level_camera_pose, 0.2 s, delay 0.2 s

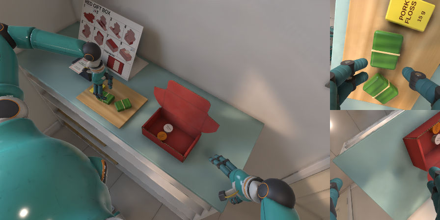R 241 657 177, -14 91 39, -41 -41 82, 126, tips 0 -75 145, 12 74 147, -12 74 147. L -235 745 606, 7 100 -2, 36 -1 93, 52, tips 0 35 145, 12 -34 147, -12 -33 146. Base. Camera 1645, 5 82 56, 100 -7 0
R560664294486591539459459582126t500500500i500500500m500500500 L441686401507600498536499593052t500500500i500500500m500500500 B500500500

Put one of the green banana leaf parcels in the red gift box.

Rt500500501 L438687403505600497548500588052
